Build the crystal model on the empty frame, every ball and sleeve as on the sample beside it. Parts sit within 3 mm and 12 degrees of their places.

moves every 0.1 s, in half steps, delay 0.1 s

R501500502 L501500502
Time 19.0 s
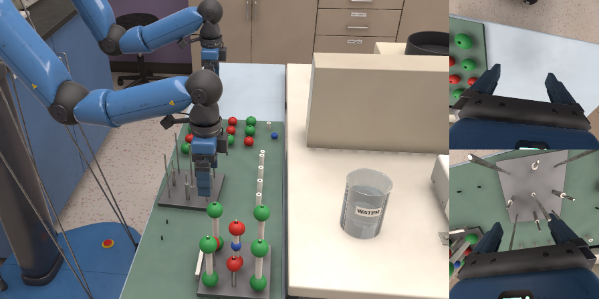C535 R489660449500600500512500599094e413618468 L488660570500600500512500599094e413625581

R500494500 L500494500
R499480498e500482500 L499480498e500482500
R497464499e500464500 L499462498e500464500
R498452501e500456500 L498452501e500456500
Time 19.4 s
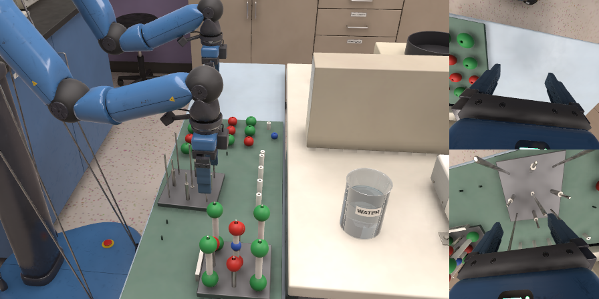C535 R489657449500600500512500599094e413617468 L489657571500600500512500599094e413624581

R498450501e502458499 L498450501e502458499
R500454500e502460499 L500456500e502460499
R500462500e500462500 L500464500e500462500
R500476500e496464501 L500474500e496464501
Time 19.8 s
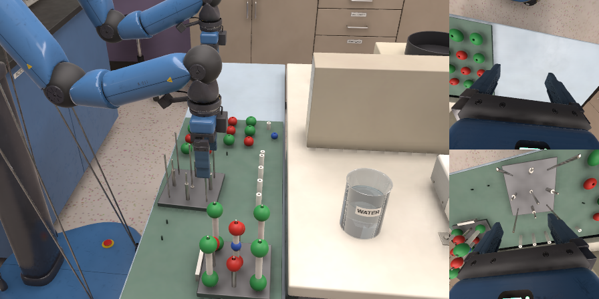C535 R489646449500600500512500599094e413607468 L488646571500600500512500599094e414614581

R500492500e498480501 Le496478501
hold
hold
hold
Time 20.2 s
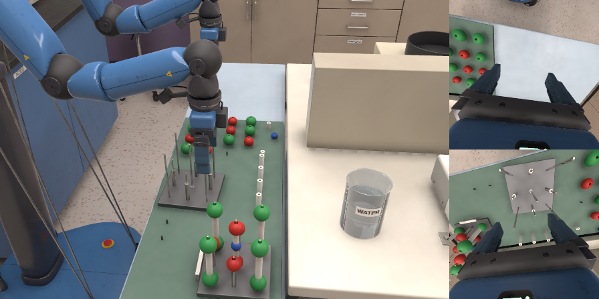C535 R489644449500600500512500599094e413602468 L488644571500600500512500599094e413610581

hold
R497486497502506499460 L500500504497494499460
R493476494501514497460 L498498507497486499460
R488478490505526496460 L495498515495474498460
R482486488509538495500 L493498522492462497460
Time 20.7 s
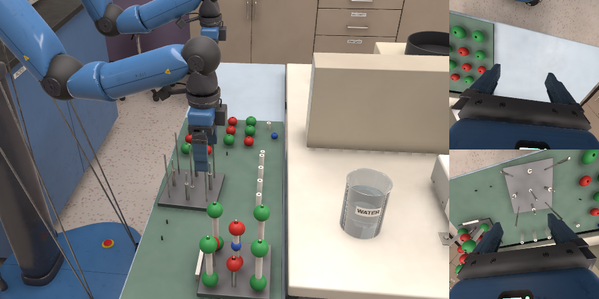C535 R488642449501600501517499599094e412603467 L489644571501600499507501600090e413610582

R476490483510552494461 L494496528489450498465
R473492480512564493500 L494494534484438498500
R471494479516568492500 L493494537484432498500
R467496481516570492500 L491492538482430498500
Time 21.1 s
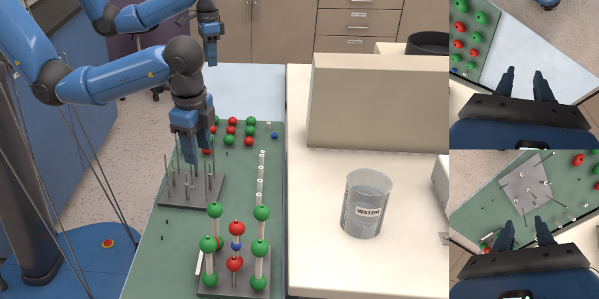C535 R483639445507599507553490584041e407605465 L487644577504599491469510595041e409611585

R467496481519570493500 L488490537480430499500
R466496483521570494500 L486490535480430499500
R466494485522570496500 L487488533479430502500
R467492487523570498500 L484486532477430502500
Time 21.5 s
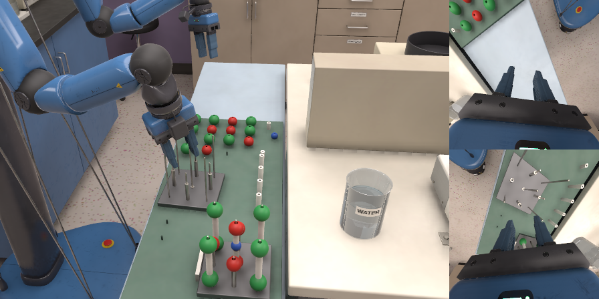C535 R476638441519597514588477542041e397610464 L485642586513597481425522562041e403613589

R466492490525570497500 L484484532475432503500
R464490490526568496500 L484484532476432505500
R465486492527566498500 L484482532474432506500
R464484495530566499500 L484480530472434504500
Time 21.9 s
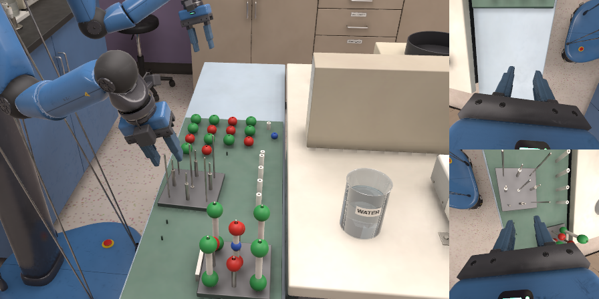C535 R468636438531593519595472486041e387613466 L482638593523593473404527510041e397615591

R464482497532566499500 L481480529472434506500
R465482498532564499500 L482478526472436506500
R466482500532560499500 L481478524471438507500
R467480502530556499500 L483478524471442507500
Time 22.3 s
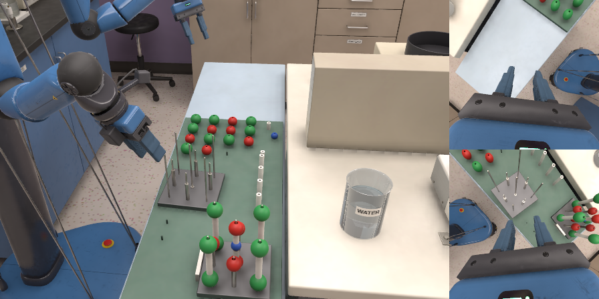C535 R460632437543588522574480436041e378615469 L478634599535588468412519457041e390616591

R471482503526546501500 L486480518474452506500
R479486502522536500500 L489484515480462503500
R488490502515524499500 L491490510485474501500
R492496501511514500500 L495494504492486501500
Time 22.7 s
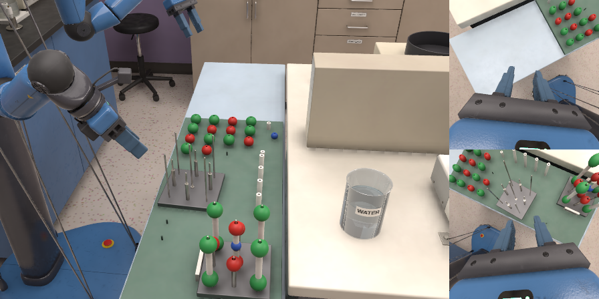C535 R454628438551583522545496411041e372616473 L474629604544583466435503425041e386616590

R496498501 L498496501496494501500
R500500500500502500500
hold
hold
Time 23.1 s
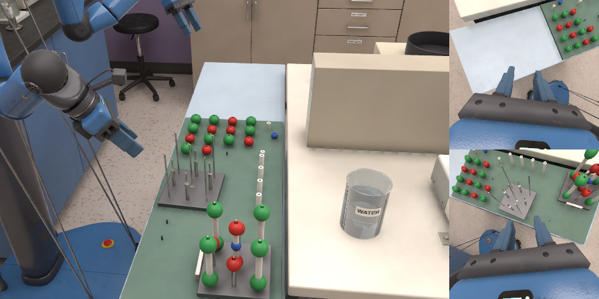C535 R453628438553582522539500408041e370616474 L474628604546582465440500420041e385616590

B500499500
B502492498
B504480496
B507466494
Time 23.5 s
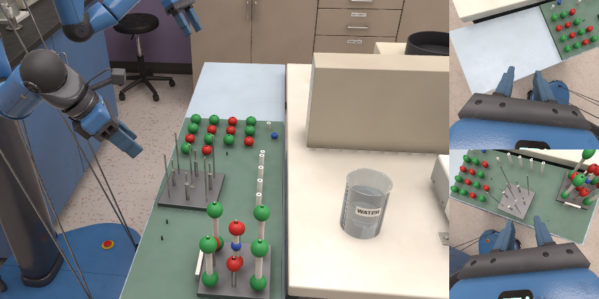C535 R453627436553582521539499408041e370616473 L474629603546582465439499420041e385616588

B509455491
B511449490
B511446489
R499500498 B511448490
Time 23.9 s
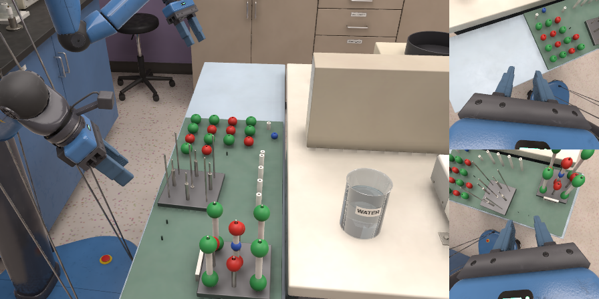C535 R452628411554582520536500407041e370616454 L478628577545582464437500422041e388616569

B510455491
B507465493
B504477495
hold
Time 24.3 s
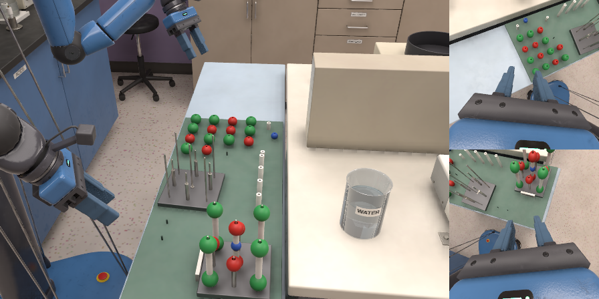C535 R450628389554582519534500406041e370616432 L480628554544582463435500424041e390616547

hold
hold
hold
hold
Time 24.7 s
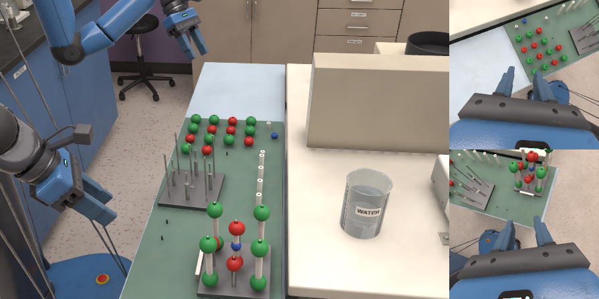C535 R450628390554582519534499406041e369616430 L480628555544582463435500424041e391616544

hold
hold
hold
hold
